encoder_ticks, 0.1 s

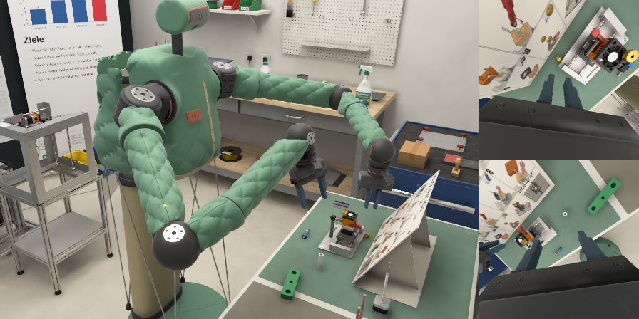R joints 63 39 -64 127 -119 102 106, 649 -85 234, 28 5 -96, -46 -87 -18, 71. L joints 77 44 -87 102 -98 83 -8, 775 169 126, -2 -7 -100, -92 -40 4, 20. Torso joints 773. Base. Camera 1040 -1224 900, -46 79 -41, 86 51 1
2766,2496,1319,3494,699,3214,3251,71,2927,2544,1055,3210,933,2991,1957,20,773,0,0,2048

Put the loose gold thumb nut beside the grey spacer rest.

2766,2496,1319,3494,699,3214,3251,71,2938,2539,1037,3203,942,2974,1665,23,773,0,0,2048
